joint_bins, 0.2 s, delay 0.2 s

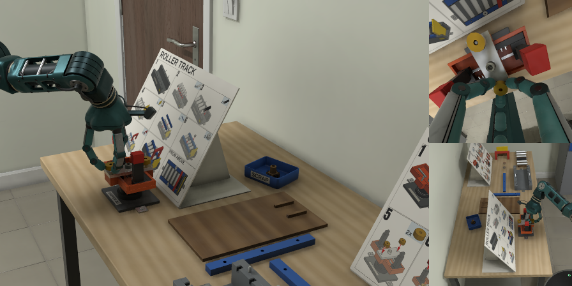R joints 79 15 86 41 -98 97, 224 -363 96, 0 0 -100, -98 -19 0, 23, tips 0 -20 153, 17 10 153, -17 10 153. Torso joints 840. Base. Camera -615 -1254 646, 75 54 -38, 59 -81 1

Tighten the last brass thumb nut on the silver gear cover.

128 128 128 128 128 128 9 128 136 125 119 123 123 137 123 123 128 128 128 128
